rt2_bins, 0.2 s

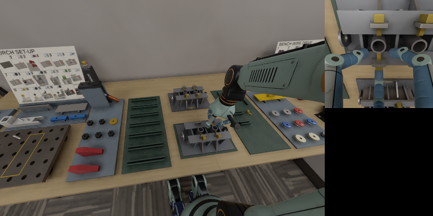R 308 -83 89, 0 -1 -100, 50 86 0, 44, tips 0 -30 147, 26 15 146, -26 15 147. Base. Camera 60 199 536, 64 -9 -77, -14 -99 0

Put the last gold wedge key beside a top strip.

0 129 127 141 128 128 128 194 128 130 128 126 127 128 129 127 128 128 128 128
